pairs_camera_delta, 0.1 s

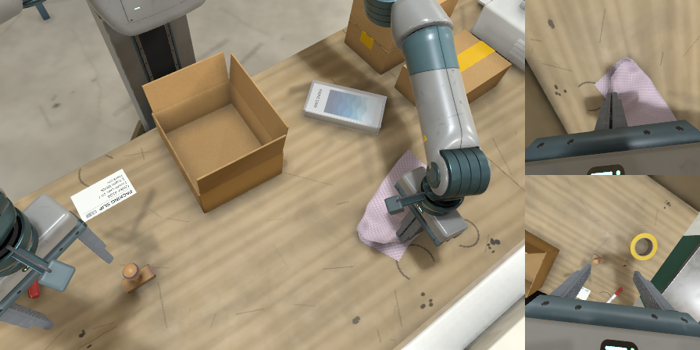R -264 156 563, 1 49 87, -58 71 -39, 101. L 293 121 825, 1 48 88, -42 -79 44, 2. Camera 809, -1 -48 -88

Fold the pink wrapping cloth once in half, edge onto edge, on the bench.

R: position x=+0 y=+0 z=+0 | L: position x=+0 y=+1 z=+0 rotation rx=-0.4 ry=-0.1 rz=+0.1 grip=+1
